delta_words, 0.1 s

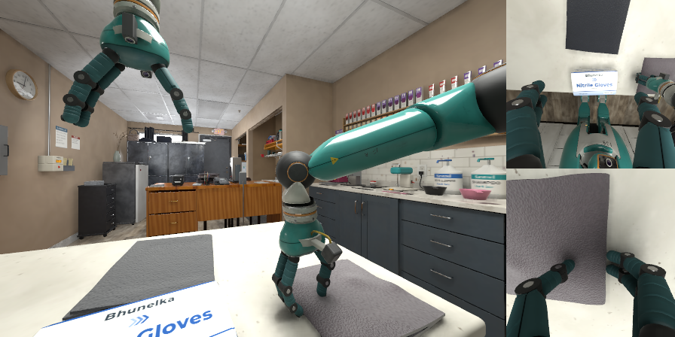R 103 235 317, 11 99 5, -92 12 -38, 46, tips 0 -32 145, 12 31 146, -12 31 147. L -183 -78 265, 0 100 0, 94 0 33, 126, tips 0 75 145, 12 -74 147, -12 -74 147. Head -20 0. Camera 1106, 0 0 100, 100 0 0

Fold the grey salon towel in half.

R right 1 down 1 away 1 close 9t500505500i500495500m500495500 L right 0
